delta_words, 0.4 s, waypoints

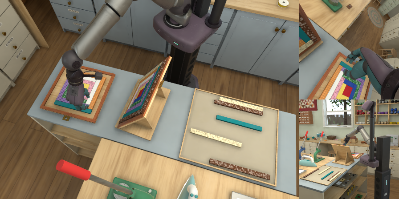R -282 897 450, 7 96 26, -23 27 -93, 28, tips 15 25 125, 24 68 126, 6 69 126, -10 41 66, -21 39 59. Base. Camera 1894, 1 89 45, 100 -1 0

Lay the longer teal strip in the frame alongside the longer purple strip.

R right 133 up 109 near 13 tipnear 3 cw 1 tipleft 1 open 1t500500500i500500500m500500500r500500499l500500500 B500500500
